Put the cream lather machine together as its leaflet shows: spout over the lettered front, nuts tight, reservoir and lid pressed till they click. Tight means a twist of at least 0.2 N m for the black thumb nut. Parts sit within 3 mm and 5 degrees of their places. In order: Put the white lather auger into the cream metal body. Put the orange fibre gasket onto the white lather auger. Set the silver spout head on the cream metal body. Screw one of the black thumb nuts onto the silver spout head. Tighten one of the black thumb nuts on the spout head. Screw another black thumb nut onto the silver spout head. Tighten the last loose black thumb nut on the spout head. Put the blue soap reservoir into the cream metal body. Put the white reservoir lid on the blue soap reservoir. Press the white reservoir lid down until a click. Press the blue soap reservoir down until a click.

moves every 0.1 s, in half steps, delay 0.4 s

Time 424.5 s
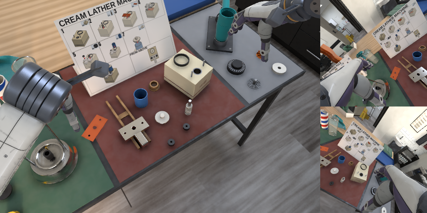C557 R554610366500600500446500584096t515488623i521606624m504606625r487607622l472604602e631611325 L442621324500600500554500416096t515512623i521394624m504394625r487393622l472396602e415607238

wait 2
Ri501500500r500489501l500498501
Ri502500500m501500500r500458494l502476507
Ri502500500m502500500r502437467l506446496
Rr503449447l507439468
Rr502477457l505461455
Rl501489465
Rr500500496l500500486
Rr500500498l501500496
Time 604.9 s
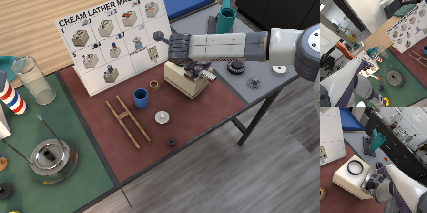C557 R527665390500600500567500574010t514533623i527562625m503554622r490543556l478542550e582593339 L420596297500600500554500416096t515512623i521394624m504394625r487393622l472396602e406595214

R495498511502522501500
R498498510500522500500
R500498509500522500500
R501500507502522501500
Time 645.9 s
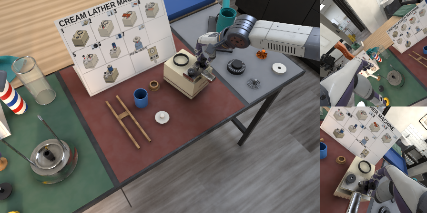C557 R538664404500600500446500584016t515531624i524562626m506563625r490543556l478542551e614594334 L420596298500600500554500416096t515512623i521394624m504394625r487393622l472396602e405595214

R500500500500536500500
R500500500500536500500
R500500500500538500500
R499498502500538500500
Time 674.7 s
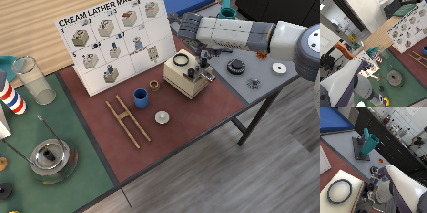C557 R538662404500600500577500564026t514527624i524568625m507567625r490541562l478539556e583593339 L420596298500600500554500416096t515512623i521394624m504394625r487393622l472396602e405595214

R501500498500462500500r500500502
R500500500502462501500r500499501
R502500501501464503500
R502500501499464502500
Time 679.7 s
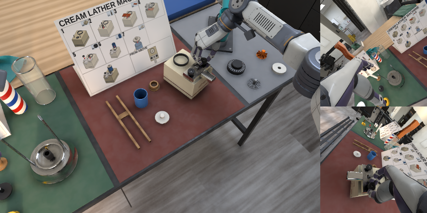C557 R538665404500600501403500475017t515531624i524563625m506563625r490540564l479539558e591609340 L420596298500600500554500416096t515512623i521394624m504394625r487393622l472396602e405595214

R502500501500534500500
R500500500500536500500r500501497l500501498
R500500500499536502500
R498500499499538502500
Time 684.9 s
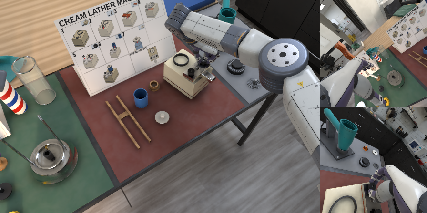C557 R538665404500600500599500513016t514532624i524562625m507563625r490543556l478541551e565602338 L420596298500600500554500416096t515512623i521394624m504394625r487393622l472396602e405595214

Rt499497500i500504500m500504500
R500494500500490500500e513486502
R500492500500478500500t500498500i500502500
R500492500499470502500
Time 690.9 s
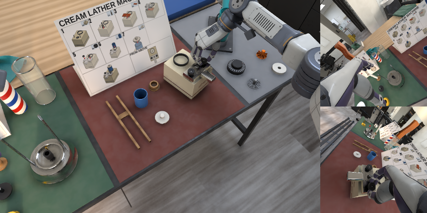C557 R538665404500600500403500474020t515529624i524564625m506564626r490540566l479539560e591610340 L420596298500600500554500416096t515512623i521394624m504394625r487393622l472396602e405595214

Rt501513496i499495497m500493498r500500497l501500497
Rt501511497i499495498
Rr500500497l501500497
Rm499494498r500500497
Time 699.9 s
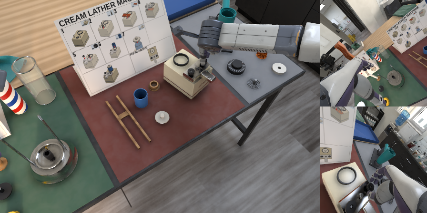C557 R538663404500600500528500596026t515526624i524567625m506567625r490540566l479539559e598591338 L420597298500600500554500416096t515512623i521394624m504394625r487393622l472396602e405595214

R502500501500462500500
R502500501500462500500
R502500501500464500500
R501500498500464500500
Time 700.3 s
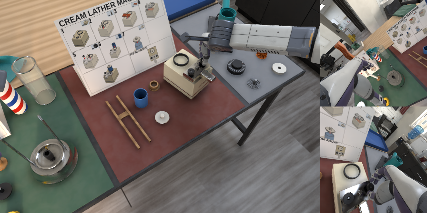C557 R538663404500600500501500600026t515526624i524567625m506567625r490540566l479539559e605591336 L420596298500600500554500416096t515512623i521394624m504394625r487393622l472396602e406595214

R501500498499464502500e519502493
R502500501499464502500
R502500501500464500500
R500502500500462500500
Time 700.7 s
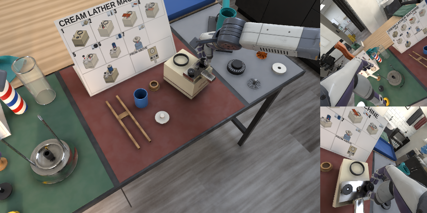C557 R538663404501600500473500596026t515526624i524567625m506567625r490540566l479539559e610592335 L420596298500600500554500416096t515512623i521394624m504394625r487393622l472396602e406595214

R500500500500464500500
R502500501500464500500
R502500501500464500500
R500500500500462500500
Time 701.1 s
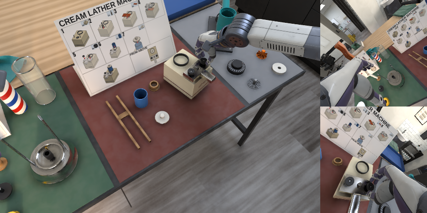C557 R538663404500600500451500587026t515526624i524567625m506567625r490540566l479539559e614594334 L420596298500600500554500416096t515512623i521394624m504394625r487393622l472396602e406595214

R500500500500462500500e493514506
R499502502500464500500
R499500502500464500500
R500500500500462500500
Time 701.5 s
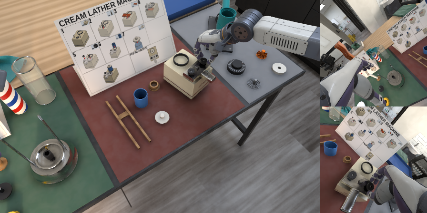C557 R538663404500600500426500568026t515526624i524567625m506567625r490540566l479539559e615597333 L420596298500600500554500416096t515512623i521394624m504394625r487393622l472396602e406595214

R501500498500462500500
R500502500500462500500
R500500500500462500500
R500500500500464500500
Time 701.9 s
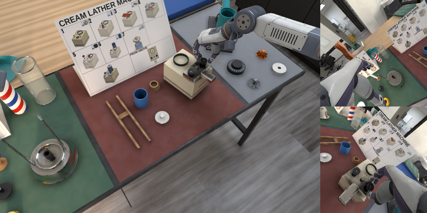C557 R538663404501600500411501545026t515526624i524567625m506567625r490540566l479539559e614601334 L420596298500600500554500416096t515512623i521394624m504394625r487393622l472396602e406595214

R500502500500464500500e463508513
R501506503500464500500
R499508502500464500500
R500508500500464500500
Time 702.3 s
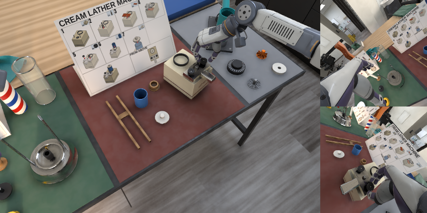C557 R538663404500600500402500518026t515526624i524567625m506567625r490540566l479539559e609605336 L420596298500600500554500416096t515512623i521394624m504394625r487393622l472396602e406595214

R500506500500468500500
R500506500500474500500
R500504500500484500500
hold
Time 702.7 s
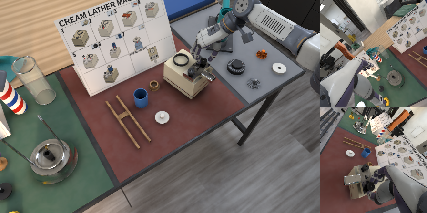C557 R538664404500600500400500490026t515526624i524567625m506567625r490540566l479539559e600607338 L420596298500600500554500416096t515512623i521394624m504394625r487393622l472396602e405595214

hold
hold
R500500500t500505500i500495500m500495500
hold
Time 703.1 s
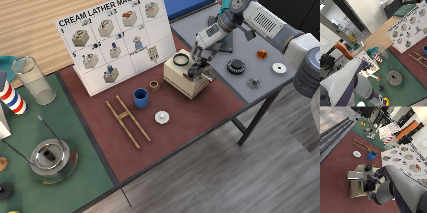C557 R538665404499600500403499474026t515526624i524567625m506567625r490540566l479539559e591609340 L420597298500600500554500416096t515512623i521394624m504394625r487393622l472396602e405595214

Ri500495500m500495500
Ri500500499m500501500
Rt500505499i499497499m500497499
Rt501511496i499494498m500494497r500500497l500500498
Rt501512496i499492498m499492497l501500497
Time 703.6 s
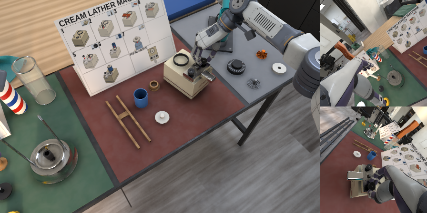C557 R538665404500600500403500475020t515529624i524564626m506564626r490540566l479539559e591609340 L420596298500600500554500416096t515512623i521394624m504394625r487393622l472396602e405595214

Rt501509498i499494499m499494498r500500497
Rr500500497l501501497
Rm500495498r500500497
Rr500500497l500500498
Rt500509497r500500497l500500498
hold
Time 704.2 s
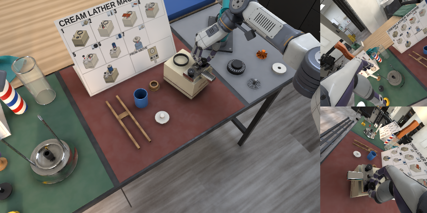C557 R538665404500600500403500475017t515531624i524563625m506563625r490540563l479539557e591609340 L420596298500600500554500416096t515512623i521394624m504394625r487393622l472396602e405595214

R500500500500506500500r500501497l500501498
R500500500500516500500
R502500501500526500500
R502500501500534500500r499501499l500501499e550486493
R502500501500536500500t501510497i499494498m500494498
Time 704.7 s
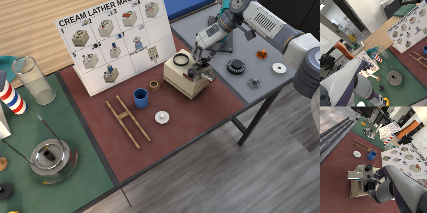C557 R538665404500600500403500475017t515531624i524563626m506564625r490540559l479540554e591609340 L420596298500600500554500416096t515512623i521394624m504394625r487393622l472396602e405595214

R500500500500536500500t502512497i499493498r499501499
R500500500500538500500t502514496i499492497m500493497r500502499
R500500500500538500500
R502500501500538500500i499493498
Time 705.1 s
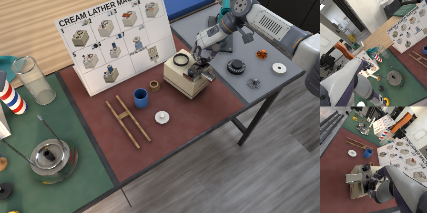C557 R538665404500600500401500489017t514531624i524563626m506563625r490541557l479541552e599608338 L420596298500600500554500416096t515512623i521394624m504394625r487393622l472396602e405595214

R502500501500536500500
R500502500500536500500e521478492 Le501500498
R500502500500538500500 Le502506505
R500500500500536500500
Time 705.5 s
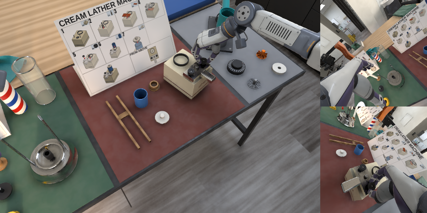C557 R538665404500600500402500520016t514531624i524562625m506563625r490543556l478542551e608605336 L420597298500600500554500416096t515512623i521394624m504394625r487393622l472396602e405595214

R500500500500536500500
R500500500500536500500
R500502500500538500500
R500502500500538500500
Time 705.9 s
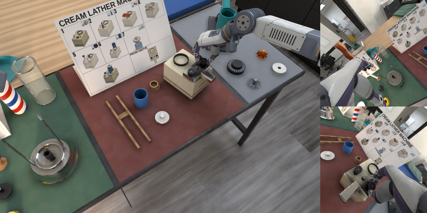C557 R538665404500600500411500546016t514532624i524562625m506563625r490543556l478542551e613601335 L420597297500600500554500416096t515512623i521394624m504394625r487393622l472396602e405595214

R500500500500538500500e493474501
R500500500500536500500
R500500500500536500500
R500502500498538499500t504513496m500494498e489500504
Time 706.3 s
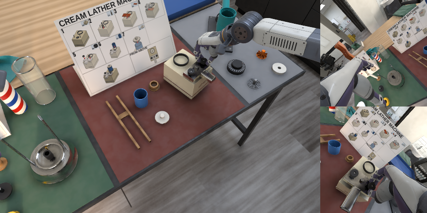C557 R538665404500600500425500566016t514531624i525562625m506563625r490543556l478542551e615597334 L420596298500600500554500416096t515512623i521394624m504394625r487393622l472396602e406595214

R499502502498538499500
R499500502500538500500
R500500500500538500500
R497500501500536500500
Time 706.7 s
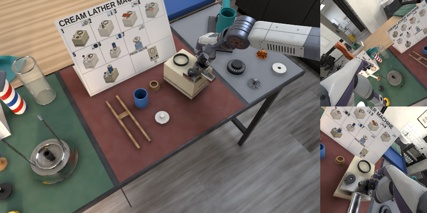C557 R538665404500600500449500586016t514531624i525562625m506563625r490543556l478542551e613593334 L420596298500600500554500416096t515512623i521394624m504394625r487393622l472396602e405595214

R497502501500536500500t502514496i498492497
R497502501500536500500
R497502501500538500500
R499500502500538500500
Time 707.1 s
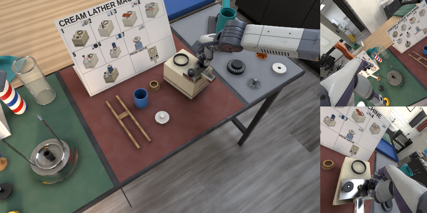C557 R538665404500600500475500597016t516531624i525562625m506562625r490543556l478542551e611593335 L420596298500600500554500416096t515512623i521394624m504394625r487393622l472396602e405595214

R499500502500536500500
R499500502498536499500
R497500501498536499500
R497500501500536500500e461494508
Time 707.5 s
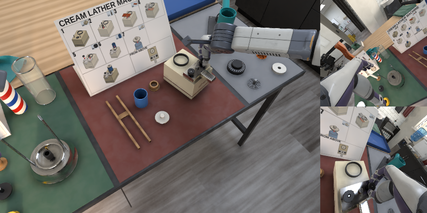C557 R538665404500600500499500600016t515531624i524562625m506562625r490543556l478542551e606592336 L420596298500600500554500416096t515512623i521394624m504394625r487393622l472396602e406595214

R497500501500538500500
R497500501500538500500
R497500501498536499500
R497500501498536499500
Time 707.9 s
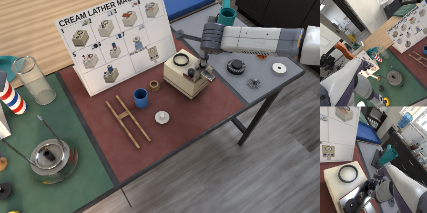C557 R538665404500600500526500596016t515531624i524561625m506562625r490543556l478542551e599593338 L420596298500600500554500416096t515512623i521394624m504394625r487393622l472396602e405595214

R497502501500538500500
R497502501500538500500
R497502501500536500500t505515495
R497502501498536499500
